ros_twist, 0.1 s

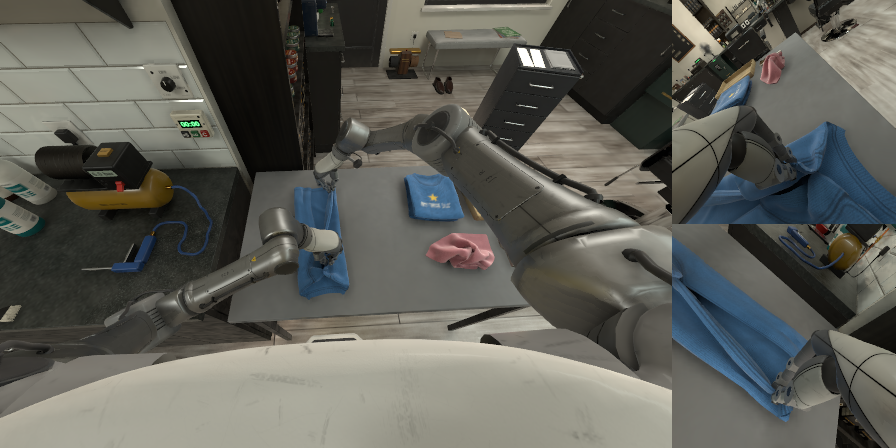R 703 -8 32, 1 -12 -99, -10 99 -13, 0, tips 17 41 136, 24 53 135, 6 52 136, -12 51 132. L 402 5 46, 0 0 -100, -21 98 0, 0, tips 17 -40 136, 25 -55 136, 7 -54 137, -11 -51 131. Base. Camera 126 -3 680, 54 -3 -84, -5 -100 0

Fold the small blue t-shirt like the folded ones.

right_twist: {linear: {x: 0.001, y: -0.003, z: -0.009}, angular: {x: 0.03, y: 0.00, z: 0.00}}
right_gripper: {position: 0.000}
right_thumb: {thumb_x: 0.000, thumb_y: 0.000, thumb_z: 0.000}
right_index: {index_x: 0.000, index_y: 0.000, index_z: 0.000}
right_middle: {middle_x: 0.000, middle_y: 0.000, middle_z: 0.000}
right_ring: {ring_x: 0.000, ring_y: 0.000, ring_z: 0.000}
left_twist: {linear: {x: -0.003, y: -0.027, z: -0.020}, angular: {x: 0.00, y: 0.03, z: -0.07}}
left_gripper: {position: 0.000}
left_thumb: {thumb_x: 0.000, thumb_y: 0.000, thumb_z: 0.000}
left_index: {index_x: 0.000, index_y: 0.000, index_z: 0.000}
left_middle: {middle_x: 0.000, middle_y: 0.000, middle_z: 0.000}
left_ring: {ring_x: 0.000, ring_y: 0.000, ring_z: 0.000}
cmd_vel: {linear: {x: 0.000, y: 0.000}, angular: {z: 0.00}}
